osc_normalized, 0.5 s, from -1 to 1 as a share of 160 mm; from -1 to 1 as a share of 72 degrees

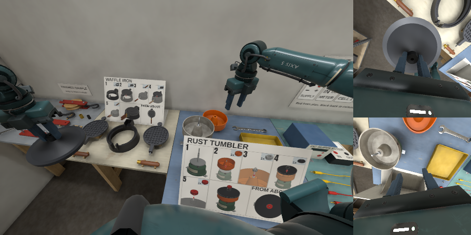R 473 -381 298, 0 0 -100, 9 -100 0, 52. L 498 306 288, 1 -1 -100, -1 -100 1, 27. Base. Head -16 41. Camera 112 -23 615, 73 -21 -66, -27 -96 0

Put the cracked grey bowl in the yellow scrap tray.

[0.000, 0.000, 0.000, 0.000, 0.000, 0.000, 0.05, 0.000, 0.000, 0.000, 0.000, 0.000, 0.000, 0.97, -0.079, 0.184, 0.146, 0.000, 0.000]
